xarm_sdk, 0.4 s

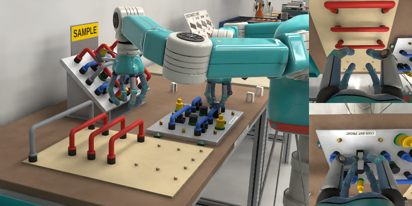R 328 -45 62, 0 0 -100, 71 71 0, 16, tips 0 -14 121, 15 0 122, 0 15 122, -16 0 122. L 469 348 146, 0 0 -100, 71 -70 0, 41, tips 0 27 123, 28 0 123, 0 -28 123, -28 0 123. Base. Camera -67 1396 477, 38 -88 -27, -91 -41 3
right.set_servo_cartesian([328.5, -45.4, 61.9, 179.8, 0.1, 135.0])
right.set_gripper_position(105)
right.move_thumb(0.0, -13.8, 121.1)
right.move_index(15.3, 0.0, 121.6)
right.move_middle(0.0, 15.1, 121.9)
right.move_ring(-15.6, 0.0, 121.6)
left.set_servo_cartesian([469.1, 347.6, 146.5, -179.8, 0.0, 45.2])
left.set_gripper_position(279)
left.move_thumb(0.0, 27.1, 123.1)
left.move_index(27.6, 0.0, 123.2)
left.move_middle(0.0, -27.6, 123.2)
left.move_ring(-27.8, 0.0, 122.9)
base.move(0.0, 0.0, 0.0)

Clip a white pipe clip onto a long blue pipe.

right.set_servo_cartesian([326.3, -46.8, 63.1, 180.1, 0.1, 135.2])
right.set_gripper_position(5)
right.move_thumb(0.0, 7.1, 107.2)
right.move_index(-15.7, 1.0, 97.7)
right.move_middle(0.0, -16.5, 97.5)
right.move_ring(15.4, 0.0, 98.6)
left.set_servo_cartesian([468.6, 347.5, 146.9, -179.9, -0.1, 45.2])
left.move_thumb(0.0, 27.2, 123.0)
left.move_index(27.7, 0.0, 123.1)
left.move_middle(0.0, -27.8, 123.1)
left.move_ring(-27.9, 0.0, 122.9)
